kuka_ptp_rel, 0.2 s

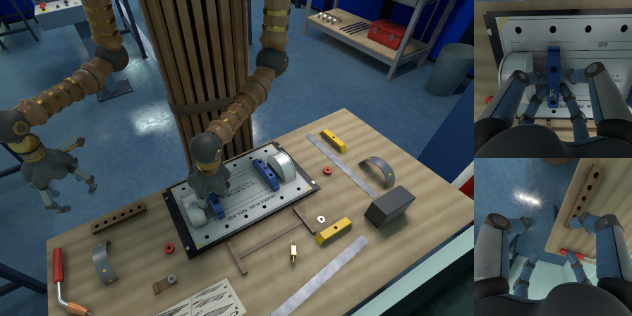R joints -17 -25 51 117 19 -100 -17, 296 -522 153, 0 0 -100, 98 -18 0, 95, tips 0 -57 179, 57 0 178, 0 58 178, -57 0 179. L joints -51 1 8 91 10 -97 12, 370 -89 67, -18 -6 -98, -85 52 12, 32, tips 0 29 174, 20 -6 177, 4 -23 173, -21 7 177. Torso joints 693. Base. Camera 885 -69 813, -65 11 -75, 23 97 -6

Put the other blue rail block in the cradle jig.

L: GRIP(34.5)
L: SET_thumb({thumb_x -0.5, thumb_y 5.2, thumb_z 2.1})
L: SET_index({index_x 17.0, index_y -8.6, index_z 9.5})
L: SET_middle({middle_x 5.1, middle_y -5.6, middle_z 2.1})
L: SET_ring({ring_x -18.9, ring_y 8.7, ring_z 10.4})
